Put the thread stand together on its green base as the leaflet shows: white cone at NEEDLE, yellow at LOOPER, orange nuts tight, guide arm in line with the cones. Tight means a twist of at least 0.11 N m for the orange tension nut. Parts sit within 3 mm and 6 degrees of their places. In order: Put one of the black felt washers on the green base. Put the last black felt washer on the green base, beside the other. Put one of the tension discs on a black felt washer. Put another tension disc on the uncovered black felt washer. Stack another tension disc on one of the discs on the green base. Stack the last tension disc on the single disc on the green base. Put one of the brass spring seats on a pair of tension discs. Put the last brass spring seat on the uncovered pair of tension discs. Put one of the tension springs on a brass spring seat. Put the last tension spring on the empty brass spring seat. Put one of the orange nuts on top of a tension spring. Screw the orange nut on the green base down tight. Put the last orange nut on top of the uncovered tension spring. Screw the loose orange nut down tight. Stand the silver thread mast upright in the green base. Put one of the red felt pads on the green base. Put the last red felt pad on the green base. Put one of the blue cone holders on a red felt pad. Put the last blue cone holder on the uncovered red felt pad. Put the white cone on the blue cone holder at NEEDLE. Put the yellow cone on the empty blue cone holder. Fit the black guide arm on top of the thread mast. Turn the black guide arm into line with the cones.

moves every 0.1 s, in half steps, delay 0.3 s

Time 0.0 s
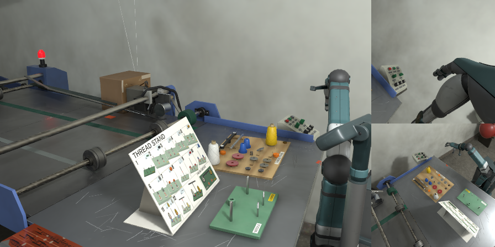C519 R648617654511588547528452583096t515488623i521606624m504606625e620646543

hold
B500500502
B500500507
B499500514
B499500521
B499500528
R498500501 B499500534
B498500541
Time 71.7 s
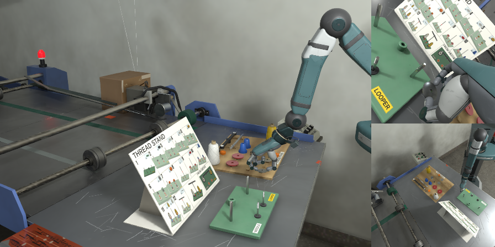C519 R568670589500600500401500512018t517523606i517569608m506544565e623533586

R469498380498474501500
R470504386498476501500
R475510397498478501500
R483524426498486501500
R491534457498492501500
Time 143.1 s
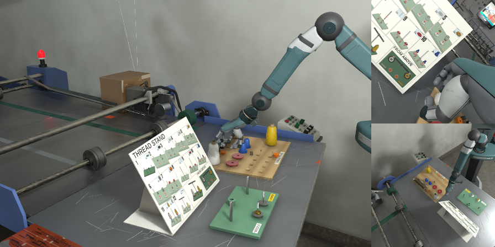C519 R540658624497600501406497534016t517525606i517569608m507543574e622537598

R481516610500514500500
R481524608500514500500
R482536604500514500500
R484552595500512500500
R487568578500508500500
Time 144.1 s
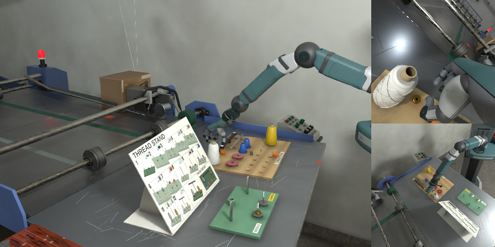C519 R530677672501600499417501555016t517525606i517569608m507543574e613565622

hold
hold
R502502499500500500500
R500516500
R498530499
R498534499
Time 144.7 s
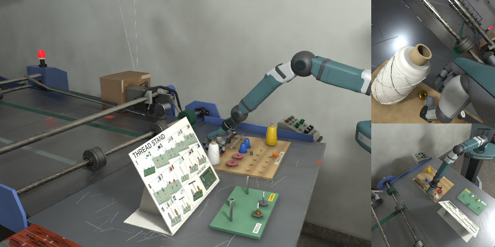C519 R530685673500600500417500555016t517525606i517569608m507543574e611574624

R498528501
R500516500
hold
R500500500
hold
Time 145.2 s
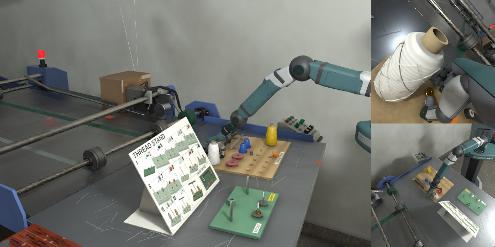C519 R530691673500600500417500555016t517525606i517569608m507543574e610579625

Rt501505500i501495500
hold
Ri500495500
Ri500495500
Rt500501500i500495500
Rt499498500i500499500
Rt499500499i500499499
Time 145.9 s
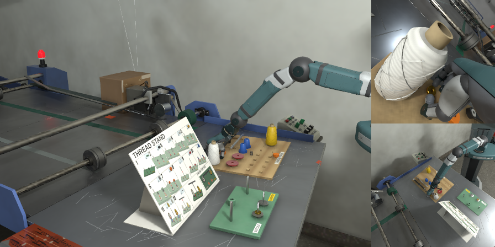C519 R530692673500600500417500555009t518529607i518564608m507543574e610579625

Rt500502498i501498498m500500497
hold
Rt501504499i501496499m500500497
Ri500496499m500500497
Rm500500497
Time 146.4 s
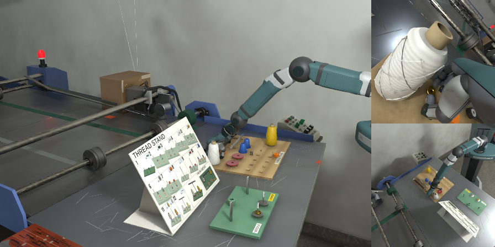C519 R530692673500600500417500555008t517529606i518562607m507543573e610579625

Rm500500497
Ri501495498m500500497
R500496500m500500497
R500490500
R500478500m500500497
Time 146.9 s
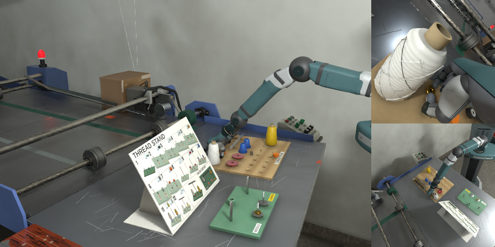C519 R530692673500600500417500555006t518531606i518561608m507543568e610579625

R500466500
R500444500
R500424500m500501499
R499404498
R504394491500498500500
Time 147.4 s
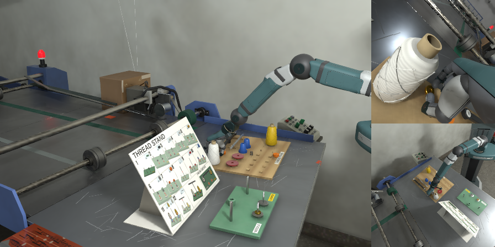C519 R530688673500600500417500555006t518531607i518561608m507544564e611576624

R511404462500496500500
R519426431500492500500
R527454406499490498500
R532476394499488498500
R533494390499486498500
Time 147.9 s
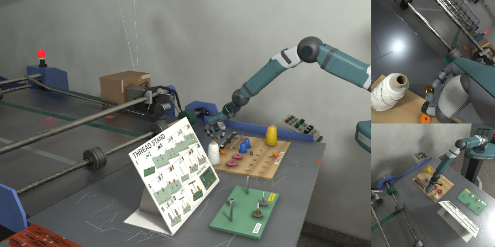C519 R531665670499600500416499554006t518531607i518561608m507544563e616558620

R531504389499484498500
R530510387499484498500
R532514386498484499500
R532514386498484499500
R532514386500482500500
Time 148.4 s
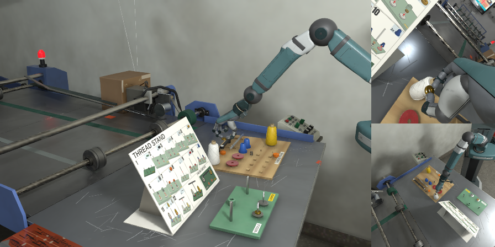C519 R539658644500600501410499544006t518531607i518561608m507544563e621542607

R530514387500480500500
R532516386499480498500
R530514387498480499500
R532514386498478499500
R532514384500476500500
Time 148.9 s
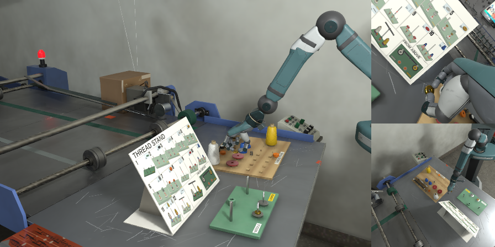C519 R548662616499600501404499529006t518531607i518561608m507544563e623536596

R532514384500476500500
R532514384498476501500
R532514386498476499500
R530520393499476498500t499502498
R527528404500478500500
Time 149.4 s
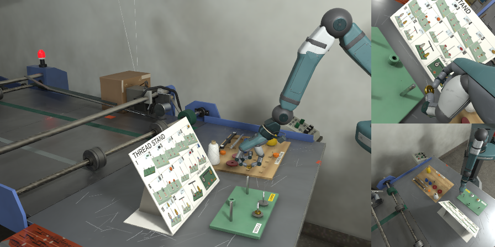C519 R557665588500600501400500510006t518531607i518561608m507544563e624533584

R517536431498484501500
R510538460498492501500
R504526482
hold
hold
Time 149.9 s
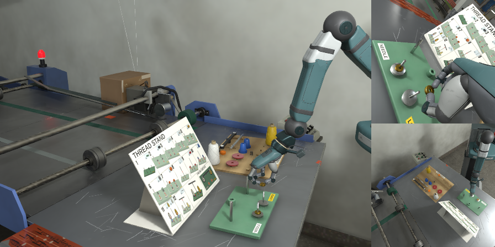C519 R564672564500600500400500490006t518531606i518561608m507544563e621535573

hold
hold
R500500500503494505500
R500500500508488508500
R502500499509486510500
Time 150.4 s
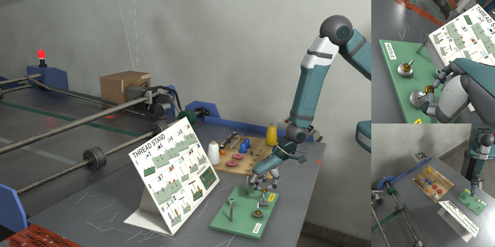C519 R565675562500600500401500489006t518531606i518561608m507544563e618538572

R500500500509486512500
R501500502510486514500
R501502502509488512500
R502502499509488512500
R502500499509488512500
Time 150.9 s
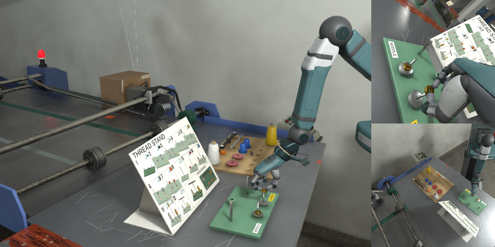C519 R565675562492600506402494480006t518531606i518561608m507544563e618539571

R500500500511488512500
R501500502511488512500
R502504501
R502506499
R500508500
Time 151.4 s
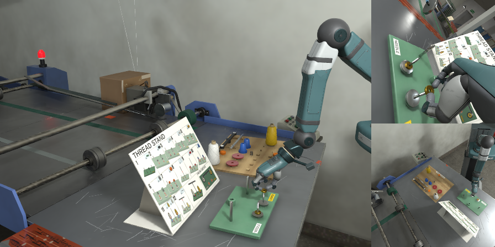C519 R564675562480597513406485468006t518531606i518561608m507544563e616540571

R498508501
R500506500
hold
hold
hold
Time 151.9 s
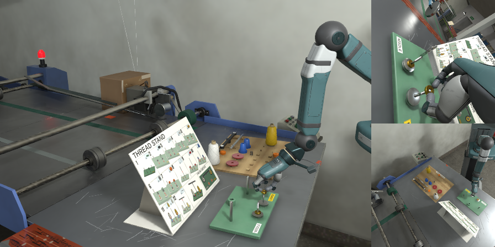C519 R564676563477596515408483465006t518531606i518561608m507544563e615542570

R500506500496504501500
R501512502494508500500
R502516501491510498500
R502512501489512497500
R502510501487512497500
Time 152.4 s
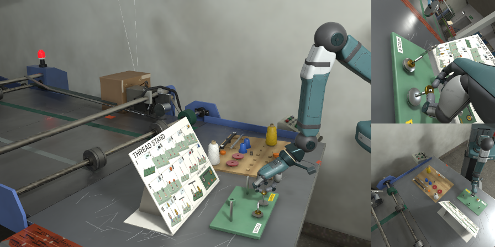C519 R564677563477596513407482467006t517532606i518561608m507544563e614543570

R502512501489512497500
R501512502489512497500
R501512502487512497500
R501510502487512499500
R501512502489512499500
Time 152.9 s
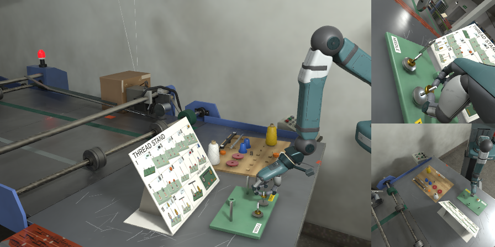C519 R565681563481598506404482478006t518532606i518561608m507544563e612546571

R500520500491508498500
R500524500496504499500
R500518500
hold
R500502500500500500500t499500500
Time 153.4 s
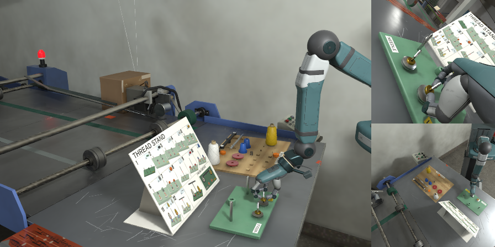C519 R565685563483598498402483489006t517532606i518561608m507544563e609549571

hold
Ri501496498
Ri500499500
Rt501499500i500501500
Rt500497500i499504500
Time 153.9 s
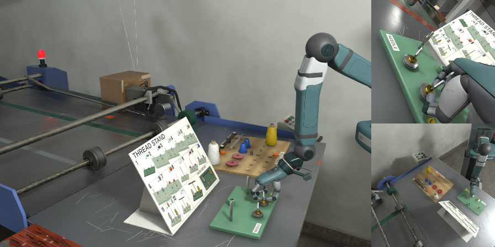C519 R565686563482598498402482490006t517532606i518561608m507544563e608551571

Rt500495500i499506500
Rt500495501i499508500m500499505
R500500500i500504500m500500506
Rm500501507
R501496502t500499500m500500506
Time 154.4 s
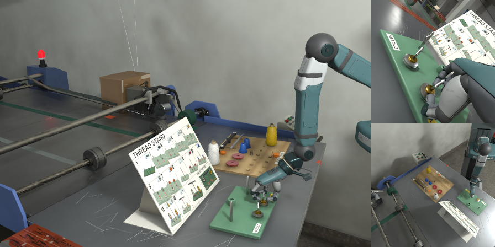C519 R565686563483598498402482490012t517528606i517566608m507544563e608552571

R500470506500502500500m500499505
R496442518502504499500
R491428546504508499500
R484434574506514498500m500500501
R478450597505518497500
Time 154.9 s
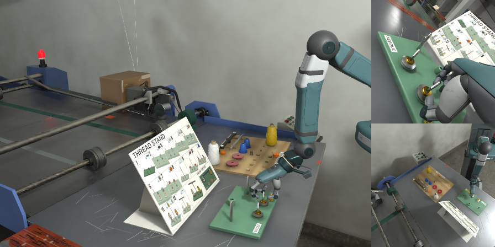C519 R565682563483598498402482490016t517525606i517569608m507543573e609549571

R475466608507518496500
R476476612509518496500
R476484614509518496500
R475488618507518496500
R475492618507516496500
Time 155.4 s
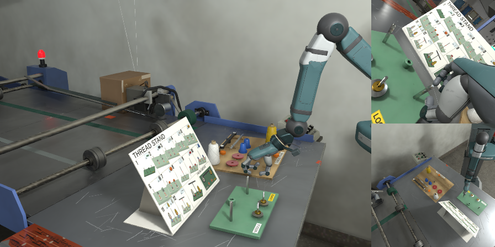C519 R560669585485599505401485502016t517525606i517569608m507543574e619537582

R475494618507514494500
R475494618507514494500
R477492618507514494500
R477494618507512494500
R477494618507510494500
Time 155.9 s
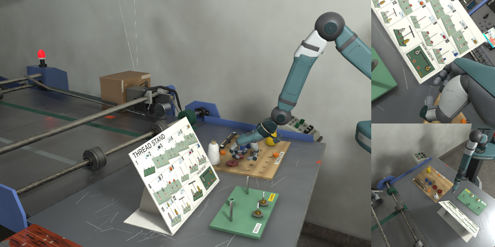C519 R553667614491599513402489516016t517525606i517569608m507543574e621537595

R477494616507510494500
R477492616507510496500
R477494618507508494500
R477496618505508495500
R477498616505508495500
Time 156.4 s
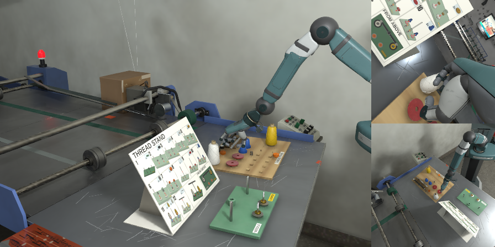C519 R547665644498598518403493525016t517525606i517569608m507543574e621541606

R476504614505506495500
R477514611505504495500
R478530605505504495500
R481544594505502495500
R486554566
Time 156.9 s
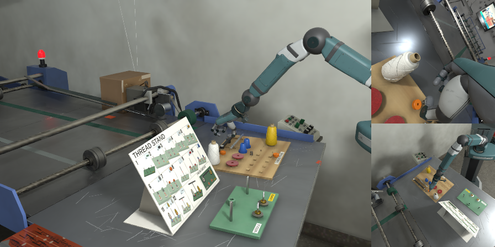C519 R540665673505597522405498531016t517525606i517569608m507543574e619552618

R493554535
R497536513
hold
R500500500501500502500
hold
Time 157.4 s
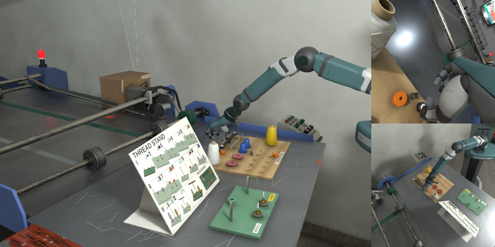C519 R536677691509597524405501533016t517525606i517569608m507543574e616570628

hold
R500500500500500500500t500498504i499504505m499500504
Rt501488514i500515515m499502521
Rt501476518i503528517m498523543
Rt500469513i505530510m500555545
Rt498475504i505521502m501554530
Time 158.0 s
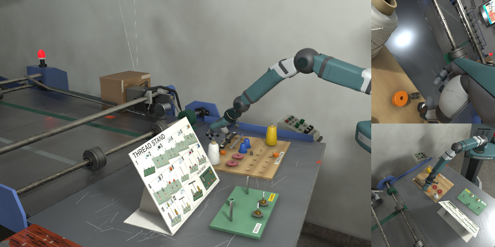C519 R536677691508597525406500533016t517525607i517569609m506543575e615572629

Ri505509499m502542509
Rt498493498i503503499m501520500
hold
hold
R500506500t500503501i500499500m500497500
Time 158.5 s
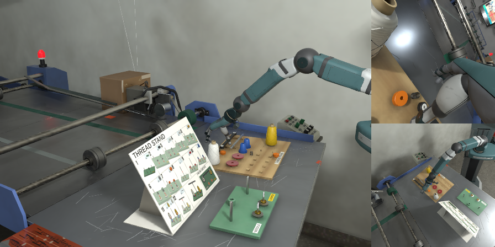C519 R536677691508597525406500533095t517491624i522605624m506597626e615572629

R500510500t500517501i500490500m500487500
R499512498
R499512498t500514500m500488500
R500514500t500512500i500493499m500488500
R500514500t500515500i500490499m500488500
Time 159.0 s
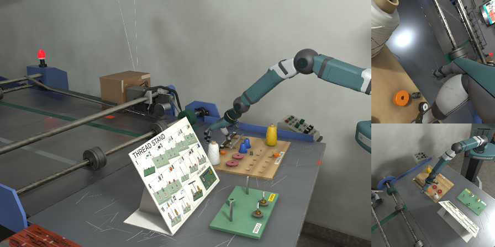C519 R536678691508597525406500533093t515493624i523599626m506602625e615573629

R500514500t500515500i500489500m500488500
R500512500t500512500i500488500m500488500
R500512500t500509500i500488500m500488500
R500512500t500508500i500488500m500488500
R500512500t500503500i500489500m500490500
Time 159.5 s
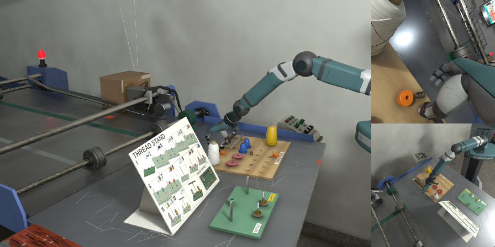C519 R536682691508597524406500533051t515517624i523583625m506582625e614575629

R500512500t500504499i500497500m500497499
R500514500t500502500i500496500m500497500
R500512500t500506499i500497499m500497499
R499508498t501514496i499492498m500492498
Rt500503500i500498500m500499500
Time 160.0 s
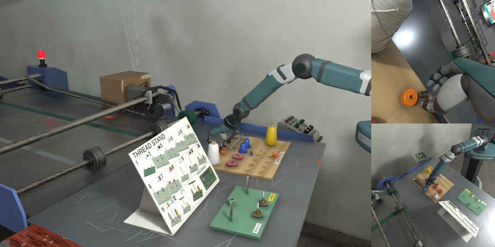C519 R536685691508597525406500533025t515527624i523567625m506567625e614578630

Rt501508498i500495499m500496499
Rt499494502i501503501m500502501
Rt499499502i501498501m500497501
Rt499494502i500503501
Rt500496501m500497501
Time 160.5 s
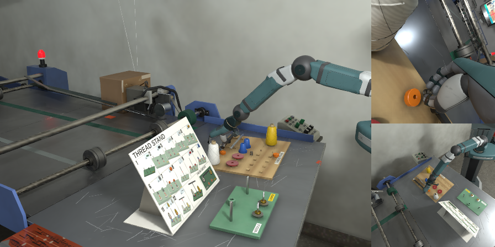C519 R536687691508597525406500533013t516535623i523563625m506562624e614579630

Rm500496500
Ri500501500m500495500
Rm500495500
Rm500495500
Rm500495500
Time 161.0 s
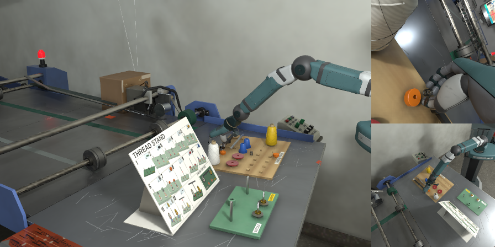C519 R536687691508597525406500533017t515530625i523564625m506559625e614579630

Rt500505499i500498499m500499499
Rt500503500i500497500m500498500
Rt500506500i500495500
hold
Rt500505500i500495500m500499500
